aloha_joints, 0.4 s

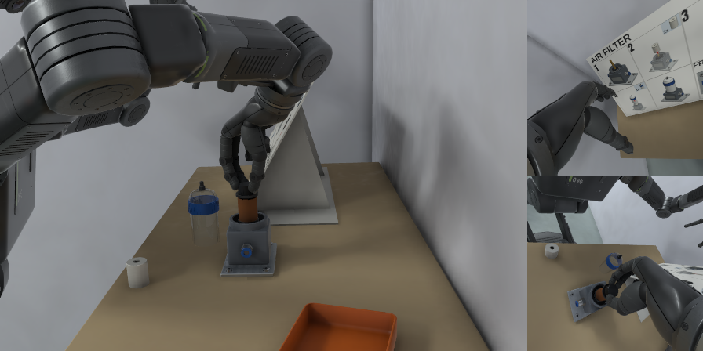R joints 137 42 -123 89 -27 80 96, 458 -175 131, 0 0 -100, -46 89 0, 18, tips 16 31 123, 23 64 125, 6 65 124, -9 41 64, -21 40 58. L joints 93 50 -31 102 67 -115 33, 503 319 239, 0 0 -100, -100 0 0, 96, tips 15 12 123, 21 -106 124, 4 -106 125, -13 -107 122, -28 -104 102. Torso joints 179. Base. Camera 309 -964 357, 21 94 -26, 97 -23 -4
[1.622, 0.877, -0.547, 1.784, 1.162, -2.011, 0.570, 1.00, 0.015, 0.012, 0.123, 0.021, -0.106, 0.124, 0.004, -0.106, 0.125, -0.013, -0.107, 0.122, -0.028, -0.104, 0.102, 2.386, 0.739, -2.144, 1.553, -0.465, 1.391, 1.667, 0.19, 0.016, 0.031, 0.123, 0.023, 0.064, 0.125, 0.006, 0.065, 0.124, -0.009, 0.041, 0.064, -0.021, 0.040, 0.058, 0.179, 0.000, 0.000, 0.000]

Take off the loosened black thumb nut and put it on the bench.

[1.613, 0.881, -0.547, 1.789, 1.163, -2.006, 0.572, 1.00, 0.015, 0.012, 0.123, 0.021, -0.106, 0.124, 0.004, -0.106, 0.125, -0.013, -0.107, 0.122, -0.028, -0.104, 0.102, 2.246, 0.513, -2.022, 1.341, -0.569, 1.873, 1.007, 0.02, 0.019, 0.065, 0.108, 0.021, 0.047, 0.119, 0.005, 0.047, 0.117, -0.010, 0.041, 0.060, -0.021, 0.040, 0.055, 0.181, 0.000, 0.000, 0.000]
